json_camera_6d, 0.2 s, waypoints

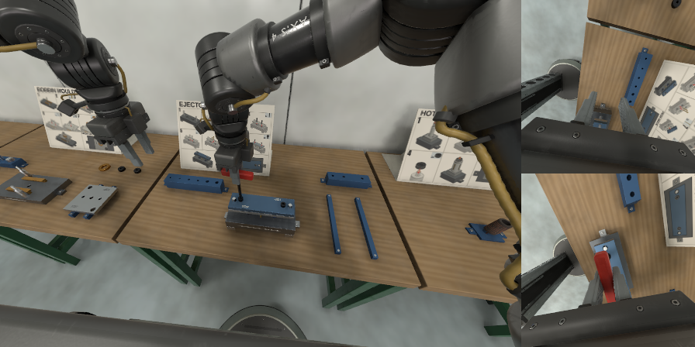R -64 9 482, 0 69 72, 23 -70 67, 18. L -308 -47 454, 0 70 71, 14 -71 69, 40. Base. Camera 578, 0 -70 -72
{"right": {"position": [-0.064, 0.009, 0.482], "rotation": [-0.972, -0.168, 0.164, 0.234, -0.702, 0.673], "gripper": 0.018}, "left": {"position": [-0.308, -0.047, 0.454], "rotation": [-0.989, -0.102, 0.103, 0.145, -0.708, 0.692], "gripper": 0.040}, "base": [0.000, 0.000, 0.000]}

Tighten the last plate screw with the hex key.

{"right": {"position": [-0.064, 0.011, 0.483], "rotation": [-0.972, -0.168, 0.164, 0.234, -0.702, 0.673], "gripper": 0.000}, "left": {"position": [-0.308, -0.047, 0.454], "rotation": [-0.989, -0.103, 0.102, 0.145, -0.708, 0.691], "gripper": 0.040}, "base": [0.000, 0.000, 0.000]}
